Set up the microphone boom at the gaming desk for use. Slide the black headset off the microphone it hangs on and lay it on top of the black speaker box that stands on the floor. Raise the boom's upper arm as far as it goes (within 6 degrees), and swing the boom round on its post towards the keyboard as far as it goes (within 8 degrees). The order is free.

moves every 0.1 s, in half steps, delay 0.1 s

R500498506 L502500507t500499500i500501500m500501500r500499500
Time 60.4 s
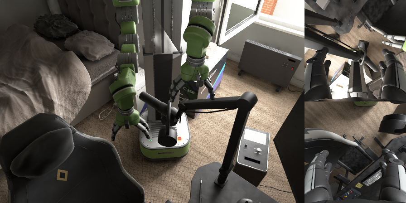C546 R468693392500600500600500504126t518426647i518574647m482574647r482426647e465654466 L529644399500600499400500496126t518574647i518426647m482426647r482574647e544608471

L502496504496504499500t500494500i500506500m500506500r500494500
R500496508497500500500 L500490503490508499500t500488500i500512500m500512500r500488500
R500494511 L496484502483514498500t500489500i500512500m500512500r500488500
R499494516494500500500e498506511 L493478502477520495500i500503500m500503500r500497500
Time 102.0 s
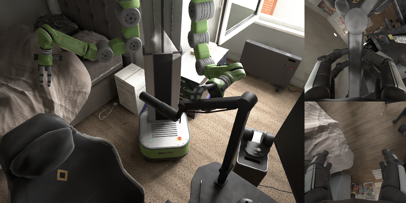C546 R341692492464592484540500409126t518426647i518574647m482574647r482426647e423677526 L540665407426508433545579460027t518522646i518478646m482478646r482521646e569700513

L499488507503500503500
L495482511506500508500
L491474513507500510500
L486468517506500511500i500530485
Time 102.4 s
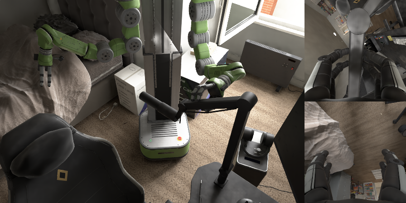C546 R341692492464592484541500409126t518426647i518574647m482574647r482426647e423677526 L540665407427508433543582463027t518524646i518480646m482479646r482522646e569700514

L484460520506502511500i500528486m500531485
L482454522506502514500i500528485m500531484
L480450525505502515500
R496500510 L477448525505502515500
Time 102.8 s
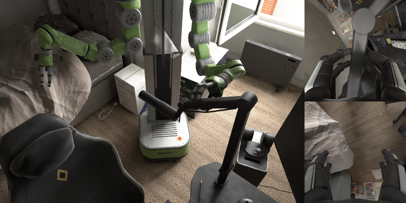C546 R342692491464592484541501409126t518426647i518574647m482574647r482426647e423677526 L539663408427509433540586469027t518529647i518485644m482482645r482525647e569699514

L481454520
hold
hold
hold
L485462519
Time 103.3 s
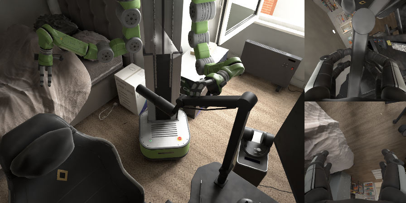C546 R342692492464592484540501409126t518426647i518574647m482574647r482426647e423677526 L538661409426509433537588471027t518529647i518485644m482482645r482526647e568699514

R496500507 L482454522
L478446523
R496500510 L479446522
L482450522
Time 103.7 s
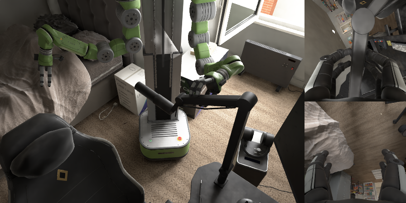C546 R342691491464592484541501409126t518426647i518574647m482574647r482426647e423677526 L537658410427510433537588472027t518529647i518486644m482484644r482528647e568698514

hold
Le504502481
hold
hold
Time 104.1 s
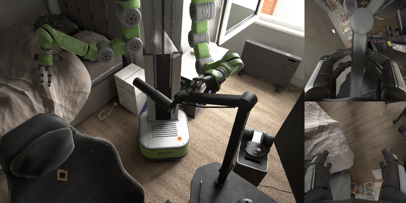C546 R342692491464592484540501409126t518426647i518574647m482574647r482426647e423677526 L536657410427510433537589473027t518529647i518486644m482485644r482528647e568698513

L486456517496504507500
L484448520499504513500
L482442522500502514500
L482442519500502514500
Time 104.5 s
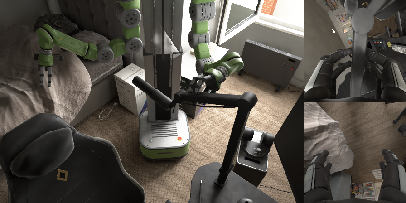C546 R342692491464592484540501409126t518426647i518574647m482574647r482426647e423677526 L536656411426510433535590475027t518530647i518486644m482485644r482528647e568698513

L485450519
L488448516
hold
hold
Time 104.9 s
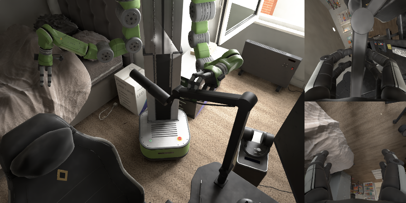C546 R341692492464592484540500409126t518426647i518574647m482574647r482426647e423677526 L535652411426510433531593478027t519530647i518486644m482485644r482529647e568697512

hold
L492454514495502509500t500468488i500524487m500525487r500457481
L491446516498502511500
L488440516498502514500
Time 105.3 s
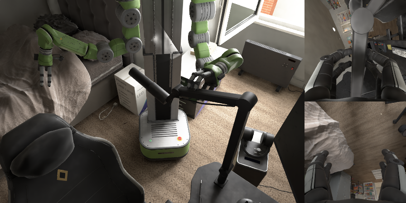C546 R341692492464592484540500409126t518426647i518574647m482574647r482426647e423677526 L534651412426509434530593480027t519530647i518487644m482485644r482529647e568696511

L489440514498502514500
L492446514496502510500
hold
hold
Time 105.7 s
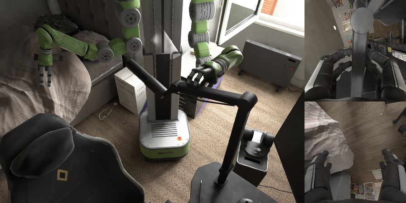C546 R341692492464592484540500409126t518426647i518574647m482574647r482426647e423677526 L533647412425508434525595484027t519530647i518487644m482486644r482529647e568695510

hold
L496460510495502509500
L495452511498502511500
L496448513500502511500
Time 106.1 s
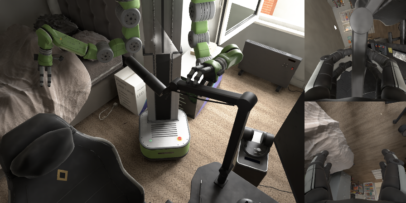C546 R341692492464592484541500409126t518426647i518574647m482574647r482426647e423677526 L533645413425507434522596485027t519530647i518487644m482486644r482530647e568694509

L498450511500500511500
L499470510
hold
hold
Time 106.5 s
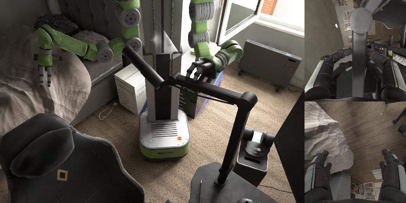C546 R341692492464592484541500409126t518426647i518574647m482574647r482426647e423677526 L532641413425506434517598489027t519530647i518486644m482487644r482530647e568693508

L500476508497502506500
L500468508500502508500
L499458510500500511500
L499456510500500511500
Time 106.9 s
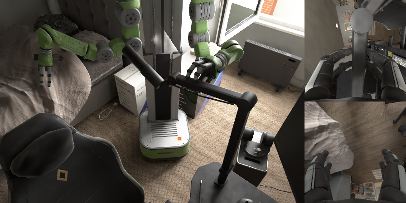C546 R341692492464592484541500409126t518426647i518574647m482574647r482426647e423677526 L532639413425506435515599492027t519530647i518487644m482487644r482530647e568691507

hold
L500474508
hold
hold
L500470508497500509500
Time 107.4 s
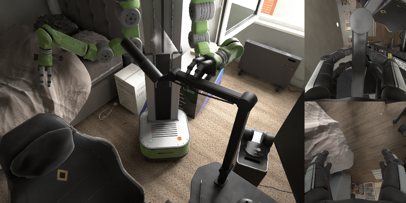C546 R341692492464592484540500409126t518426647i518574647m482574647r482426647e423677526 L532637413425505435512599494027t519530647i518487644m482487644r482530647e568691507

L502462510500500511500
L502454510502500513500
L503458508502500513500
L503464508
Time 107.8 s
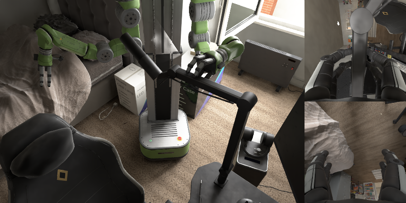C546 R341692492464592484540500409126t518426647i518574647m482574647r482426647e423677526 L531634414424504435507600498027t519530647i518487644m482487644r482530647e569689506

hold
Le504502484
hold
hold
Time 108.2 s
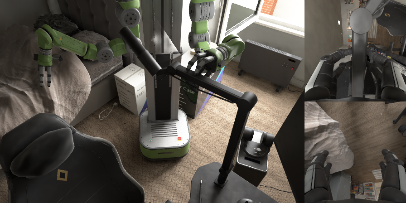C546 R341692492464592484540500409126t518426647i518574647m482574647r482426647e423677526 L531632414424503435505600500027t519530647i518487644m482487644r482530647e569688504

L503474508497500506500
L503468508502500510500
L505462510502500513500
L506464508502500513500
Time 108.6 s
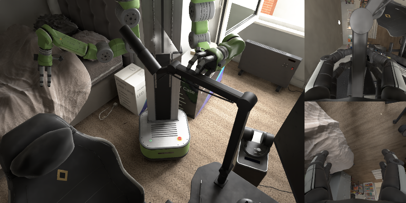C546 R341692492464592484541500409126t518426647i518574647m482574647r482426647e423677526 L531630414424503435502600503027t519530647i518487644m482487644r482530647e569688503

L503458508
hold
hold
L505474510
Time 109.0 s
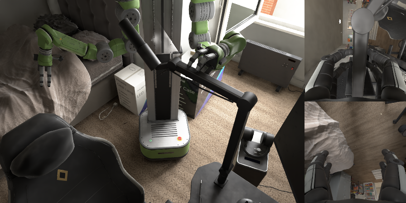C546 R341692492464592484540500409126t518426647i518574647m482574647r482426647e423677526 L532627413424503435499600506027t519532647i518489644m482488644r482532647e570686502

hold
L503470508
L503466508495500506500
L503466508
hold
